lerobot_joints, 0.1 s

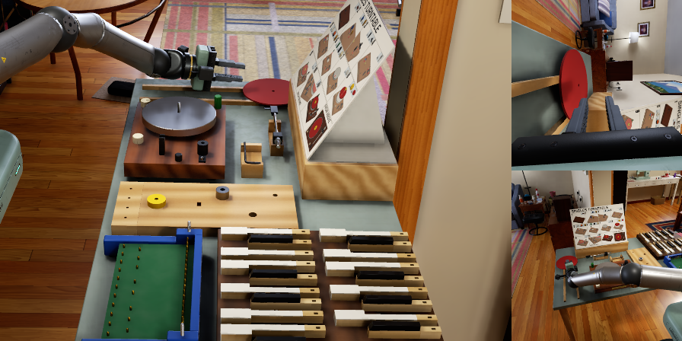R joints -69 83 -24 46 -86 44 41, 606 632 835, 98 15 -15, 15 3 99, 26. Torso joints 486. Base. Camera 542 -1275 1673, 5 86 -51, 100 -4 5
{"j1.pos": -69.0, "j2.pos": 83.2, "j3.pos": -24.3, "j4.pos": 45.8, "j5.pos": -86.4, "j6.pos": 44.0, "j7.pos": 41.0, "grip.pos": 24, "t1.pos": 485.6, "forward.pos": 0.0, "left.pos": 0.0, "turn_left.pos": 0.0}

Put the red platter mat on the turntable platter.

{"j1.pos": -68.9, "j2.pos": 83.9, "j3.pos": -24.4, "j4.pos": 45.3, "j5.pos": -86.5, "j6.pos": 43.9, "j7.pos": 41.5, "grip.pos": 24, "t1.pos": 485.6, "forward.pos": 0.0, "left.pos": 0.1, "turn_left.pos": 0.0}
